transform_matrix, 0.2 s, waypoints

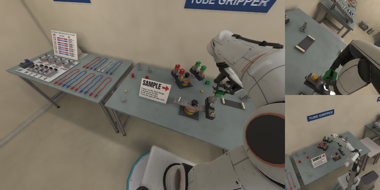R 547 -99 227, 0 -2 -100, 3 -100 2, 11, tips 22 45 176, 22 91 178, 10 64 89, -14 60 79, -31 59 72. Base. Camera 13 186 643, 61 25 -76, 38 -93 0
matrix: 1.000 0.028 0.003 0.547 0.029 -0.999 -0.016 -0.099 0.003 0.016 -1.000 0.227; gripper: 0.011; thumb: 0.022 0.045 0.176; index: 0.022 0.091 0.178; middle: 0.010 0.064 0.089; ring: -0.014 0.060 0.079; little: -0.031 0.059 0.072
base: 0.000 0.000 0.000

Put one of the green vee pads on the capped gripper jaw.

matrix: 1.000 0.028 0.004 0.547 0.028 -0.999 -0.016 -0.099 0.004 0.016 -1.000 0.221; gripper: 0.000; thumb: 0.023 0.058 0.173; index: 0.024 0.079 0.174; middle: 0.010 0.063 0.089; ring: -0.015 0.060 0.080; little: -0.030 0.059 0.073
base: -0.001 0.000 0.000
